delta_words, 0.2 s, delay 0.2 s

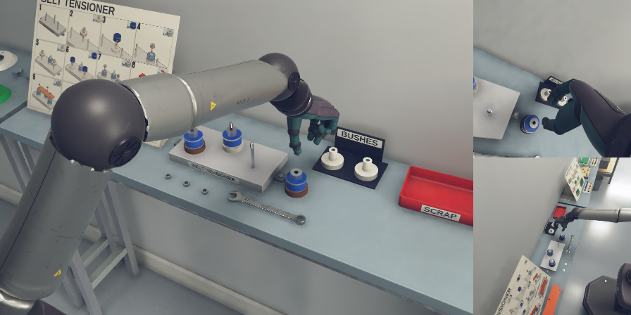R 101 650 817, -1 100 0, 70 1 72, 36, tips 15 20 124, 24 72 126, 7 70 126, -10 40 66, -21 39 60. Base. Camera 1641, -4 64 77, 100 6 0

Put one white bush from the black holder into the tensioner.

R right 60 down 16 away 54 cw 39 tipright 1 close 9t500505500i500496499m500497499l500500499 B500500500
